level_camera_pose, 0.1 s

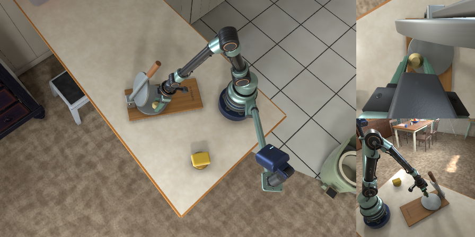R -59 1297 605, -34 94 -3, -9 0 100, 40. Camera 1366, 3 92 38, 100 -3 0
R485824401466594497491500600040

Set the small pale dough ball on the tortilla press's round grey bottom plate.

R484825412466594500501500600033
